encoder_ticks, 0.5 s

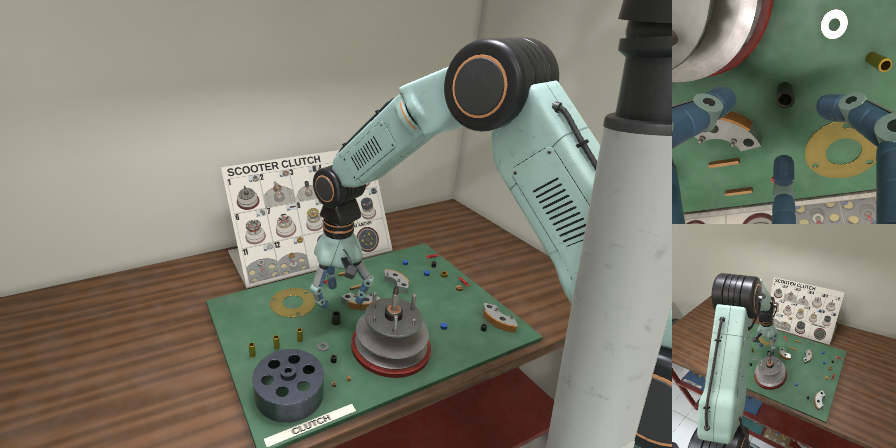R joints -17 31 96 -3 45 -31, 489 151 88, 0 0 -100, 65 76 0, 65, tips 0 -47 147, 31 18 147, -33 19 147. Torso joints 280. Base. Camera -172 471 654, 79 -38 -48, -42 -91 1
1859,2401,3144,2016,2563,1694,65,0,-47,147,31,18,147,-33,19,147,280,0,0,2048

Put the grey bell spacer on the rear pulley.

1862,2449,3156,2014,2503,1695,32,0,-23,147,21,11,147,-21,12,147,280,0,0,2048
